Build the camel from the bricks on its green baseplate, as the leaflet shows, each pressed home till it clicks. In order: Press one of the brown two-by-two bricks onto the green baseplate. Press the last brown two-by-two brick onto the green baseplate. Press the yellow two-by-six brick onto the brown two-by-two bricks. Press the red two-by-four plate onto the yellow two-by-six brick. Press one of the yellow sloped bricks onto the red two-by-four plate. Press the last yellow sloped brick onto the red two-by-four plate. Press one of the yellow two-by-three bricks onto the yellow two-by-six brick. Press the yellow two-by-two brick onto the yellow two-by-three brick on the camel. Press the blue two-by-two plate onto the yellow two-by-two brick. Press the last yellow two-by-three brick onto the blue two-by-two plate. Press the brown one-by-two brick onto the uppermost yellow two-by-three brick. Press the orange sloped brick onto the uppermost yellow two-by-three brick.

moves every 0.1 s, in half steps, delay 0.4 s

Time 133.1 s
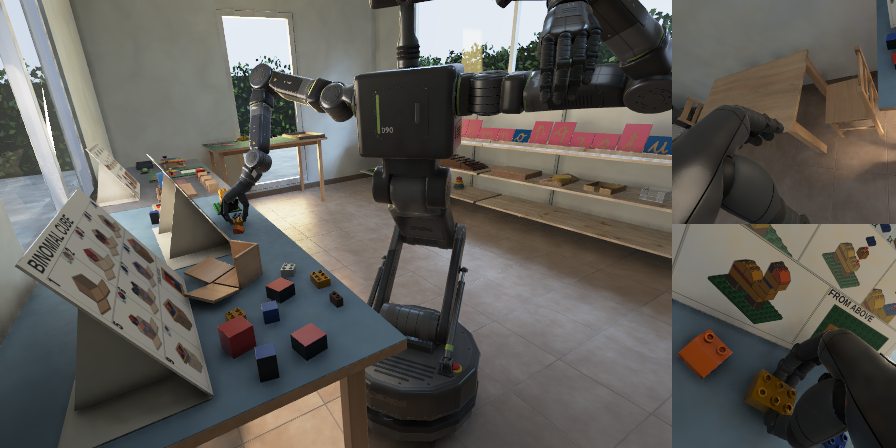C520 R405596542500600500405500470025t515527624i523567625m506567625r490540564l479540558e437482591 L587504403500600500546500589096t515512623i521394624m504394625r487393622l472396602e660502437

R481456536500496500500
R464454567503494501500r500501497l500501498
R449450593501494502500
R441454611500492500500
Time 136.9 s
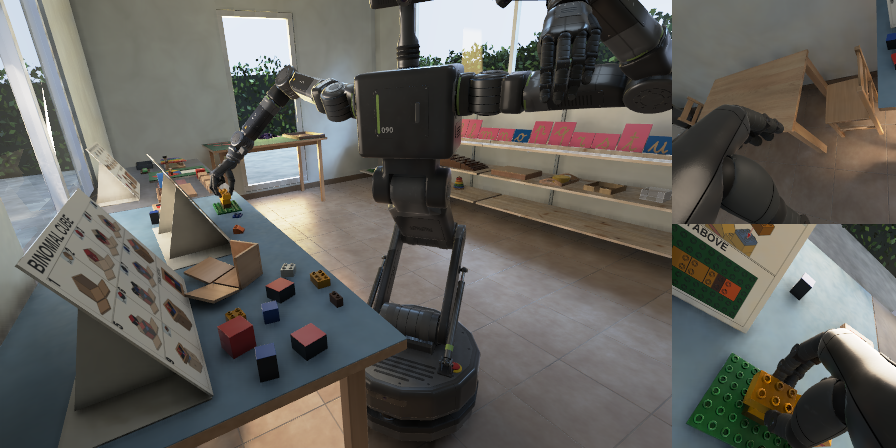C520 R381584591500600498410499457025t514526624i523566625m508566625r490543556l478541551e457484610 L587504403500600500546500589096t515512623i521394624m504394625r487393622l472396602e660502436

R496502499500500500500
hold
hold
hold
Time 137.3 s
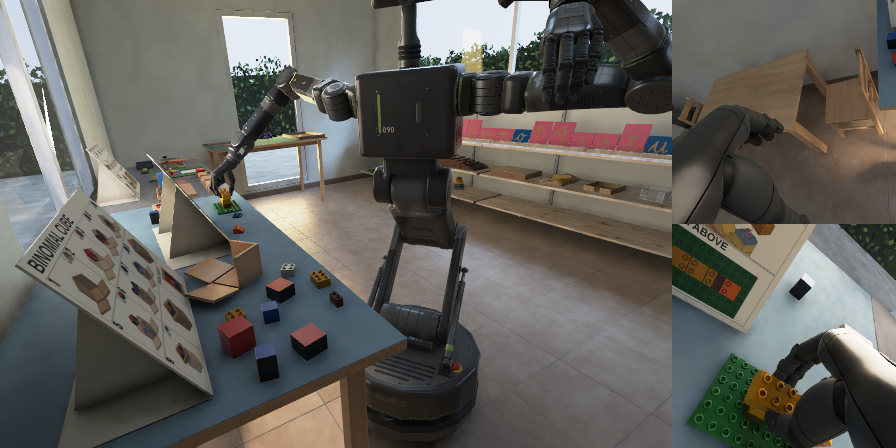C520 R381585591499600498409498458025t514526624i523566625m508566624r490543556l478541551e457485610 L588505402500600500546500589096t515512623i521394624m504394625r487393622l472396602e660502436

hold
R501498497
hold
hold
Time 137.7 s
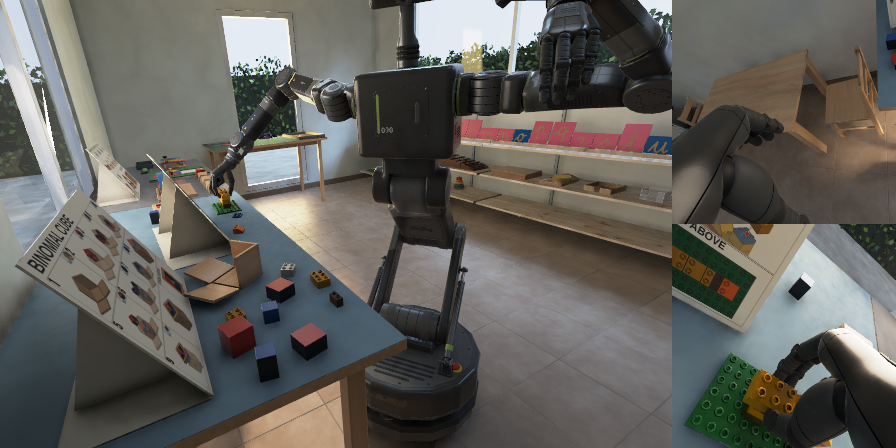C520 R380585592499600498409498457025t515526624i523566626m508566624r490543556l478541551e457484610 L587504403500600500546500589096t515512623i521394624m504394625r487393622l472396602e660503436

hold
Rt503533488i498483494m498484494
R499498498t501516496i499492498m499493498
Rt500499500i500501500m501500500
Rm501501500
Rt500499500i500502500m500502500
Rt500499500i500502500m500502500
Rt500497500i500504500m500504500
